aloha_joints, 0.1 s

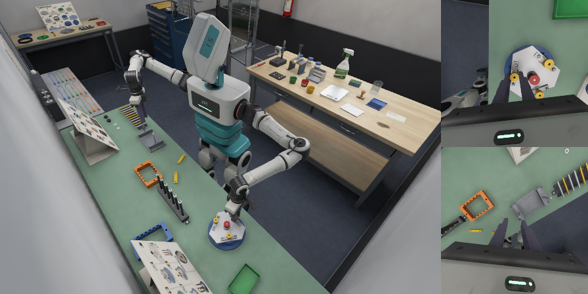R joints 139 65 -118 120 -65 96 101, 355 -295 1111, 0 0 -100, -77 -64 0, 37. L joints 107 77 -117 102 -88 79 -59, 414 436 928, 0 0 -100, 99 12 0, 24. Torso joints 401. Base. Camera 863 730 1935, -53 -46 -71, -65 76 0
[1.867, 1.346, -2.037, 1.786, -1.544, 1.379, -1.032, 0.19, 2.426, 1.137, -2.055, 2.088, -1.130, 1.672, 1.769, 0.29, 0.401, 0.000, 0.000, 0.000]

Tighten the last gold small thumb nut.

[1.858, 1.348, -2.025, 1.786, -1.546, 1.382, -1.216, 0.00, 2.426, 1.137, -2.055, 2.088, -1.130, 1.673, 1.769, 0.29, 0.401, 0.000, 0.000, 0.000]
